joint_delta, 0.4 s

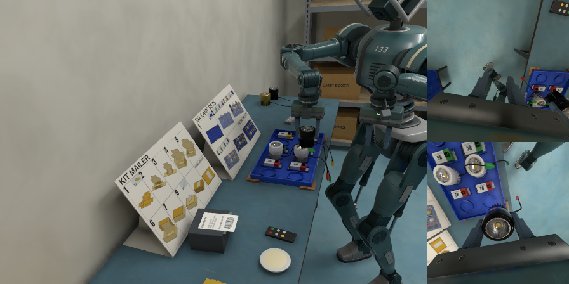R joints 91 -4 -90 77 -89 90 27, 425 106 1009, 0 0 -100, -81 59 0, 58. L joints 69 85 -56 132 -83 101 92, 310 335 1058, 0 0 -100, 70 -71 0, 39. Torso joints 439. Base. Camera 968 1135 1605, -16 -87 -47, -97 23 -10

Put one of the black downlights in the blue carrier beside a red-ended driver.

R455500463489464456491495 B500500500
